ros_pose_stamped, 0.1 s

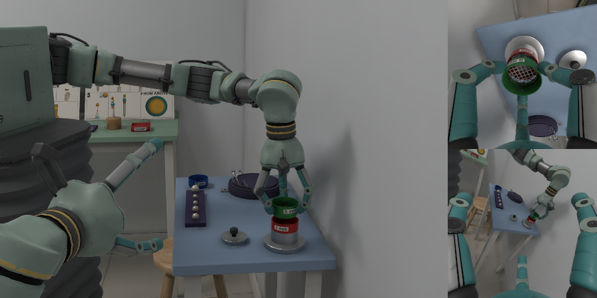R 450 -193 1042, -1 100 -7, 100 1 -1, 142, tips 0 -82 147, 71 41 147, -71 41 147. L 607 188 895, 7 5 -100, -74 -67 -8, 53, tips 0 34 146, 30 -17 146, -30 -17 146. Base. Camera 757 -748 1279, -28 92 -27, 96 29 0
right_pose: {position: {x: 0.4499, y: -0.1927, z: 1.0417}, orientation: {x: -0.517, y: -0.517, z: -0.479, w: 0.486}}
right_gripper: {position: 0.1421}
right_thumb: {thumb_x: 0.0000, thumb_y: -0.0818, thumb_z: 0.1467}
right_index: {index_x: 0.0707, index_y: 0.0407, index_z: 0.1467}
right_middle: {middle_x: -0.0707, middle_y: 0.0407, middle_z: 0.1467}
left_pose: {position: {x: 0.6072, y: 0.1880, z: 0.8950}, orientation: {x: -0.912, y: 0.407, z: -0.021, w: 0.037}}
left_gripper: {position: 0.0530}
left_thumb: {thumb_x: 0.0000, thumb_y: 0.0340, thumb_z: 0.1462}
left_index: {index_x: 0.0303, index_y: -0.0175, index_z: 0.1460}
left_middle: {middle_x: -0.0300, middle_y: -0.0170, middle_z: 0.1461}
base: {forward: 0.0000, left: 0.0000, turn_left: 0.000}

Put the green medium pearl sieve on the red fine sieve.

right_pose: {position: {x: 0.4500, y: -0.1932, z: 1.0416}, orientation: {x: -0.517, y: -0.517, z: -0.479, w: 0.486}}
left_pose: {position: {x: 0.6080, y: 0.1876, z: 0.8924}, orientation: {x: -0.912, y: 0.407, z: -0.021, w: 0.034}}
left_gripper: {position: 0.0380}
left_thumb: {thumb_x: 0.0000, thumb_y: 0.0262, thumb_z: 0.1443}
left_index: {index_x: 0.0202, index_y: -0.0122, index_z: 0.1434}
left_middle: {middle_x: -0.0199, middle_y: -0.0118, middle_z: 0.1433}
base: {forward: 0.0001, left: -0.0001, turn_left: 0.000}
